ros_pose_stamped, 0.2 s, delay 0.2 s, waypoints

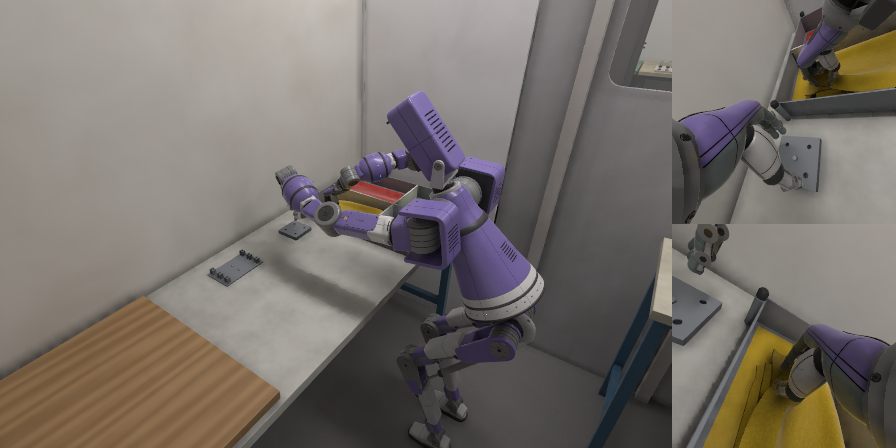R 669 -128 836, 0 0 -100, 98 -18 0, 7, tips 15 31 123, 16 64 124, 7 44 67, -10 41 60. L 700 67 904, -6 8 -99, -58 81 10, 70, tips 15 -4 125, 21 -89 125, 4 -89 125, -13 -90 122. Base. Camera -335 1154 1760, 52 -68 -52, -80 -60 -2
right_pose: {position: {x: 0.6687, y: -0.1276, z: 0.8357}, orientation: {x: 0.769, y: 0.639, z: -0.002, w: 0.001}}
right_gripper: {position: 0.0075}
right_thumb: {thumb_x: 0.0152, thumb_y: 0.0313, thumb_z: 0.1230}
right_index: {index_x: 0.0157, index_y: 0.0637, index_z: 0.1244}
right_middle: {middle_x: 0.0065, middle_y: 0.0439, middle_z: 0.0673}
right_ring: {ring_x: -0.0098, ring_y: 0.0414, ring_z: 0.0600}
left_pose: {position: {x: 0.7000, y: 0.0668, z: 0.9037}, orientation: {x: 0.308, y: -0.950, z: -0.048, w: 0.016}}
left_gripper: {position: 0.0698}
left_thumb: {thumb_x: 0.0148, thumb_y: -0.0043, thumb_z: 0.1247}
left_index: {index_x: 0.0207, index_y: -0.0889, index_z: 0.1254}
left_middle: {middle_x: 0.0041, middle_y: -0.0892, middle_z: 0.1252}
left_ring: {ring_x: -0.0128, ring_y: -0.0902, ring_z: 0.1218}
base: {forward: 0.0000, left: 0.0000, turn_left: 0.000}

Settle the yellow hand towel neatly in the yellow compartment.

right_pose: {position: {x: 0.6687, y: -0.1277, z: 0.8448}, orientation: {x: 0.773, y: 0.634, z: -0.002, w: 0.000}}
right_gripper: {position: 0.0183}
right_thumb: {thumb_x: 0.0153, thumb_y: 0.0209, thumb_z: 0.1246}
right_index: {index_x: 0.0157, index_y: 0.0725, index_z: 0.1256}
right_middle: {middle_x: 0.0066, middle_y: 0.0436, middle_z: 0.0738}
right_ring: {ring_x: -0.0098, ring_y: 0.0400, ring_z: 0.0654}
left_pose: {position: {x: 0.7000, y: 0.0666, z: 0.9034}, orientation: {x: 0.308, y: -0.950, z: -0.048, w: 0.016}}
left_gripper: {position: 0.0699}
left_thumb: {thumb_x: 0.0149, thumb_y: -0.0039, thumb_z: 0.1247}
left_index: {index_x: 0.0207, index_y: -0.0887, index_z: 0.1254}
left_middle: {middle_x: 0.0041, middle_y: -0.0888, middle_z: 0.1252}
left_ring: {ring_x: -0.0128, ring_y: -0.0900, ring_z: 0.1218}
base: {forward: -0.0001, left: 0.0000, turn_left: 0.000}
